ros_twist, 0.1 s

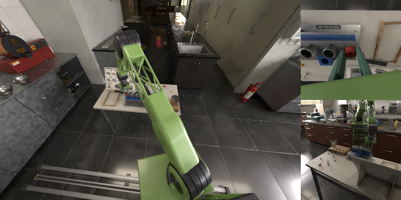R 907 284 160, 0 0 -100, 3 100 0, 29. Base. Camera 19 179 938, 68 -13 -72, -19 -98 0

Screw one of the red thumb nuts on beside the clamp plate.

twist: {linear: {x: 0.001, y: 0.006, z: -0.027}, angular: {x: 0.00, y: 0.00, z: 0.00}}
gripper: {position: 0.016}
cmd_vel: {linear: {x: 0.000, y: 0.000}, angular: {z: 0.00}}
